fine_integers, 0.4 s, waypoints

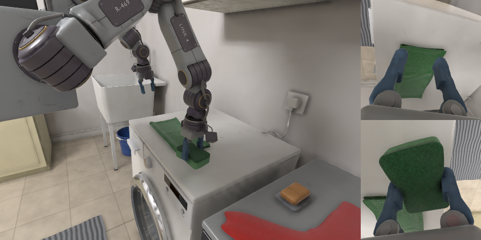R 335 -307 75, 0 0 -100, -100 3 0, 51. L 463 126 165, 17 -4 -99, 96 -23 17, 36. Base. Camera -42 -631 399, 64 66 -40, 73 -68 5
33510,-30660,7540,-21914,22470,9,5088,46306,12623,16493,23571,18577,1607,3582,0,0,0

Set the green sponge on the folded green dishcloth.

37748,-23511,7719,-21154,23201,7,5000,46324,12655,16498,23557,18564,1627,3582,6,24,-1
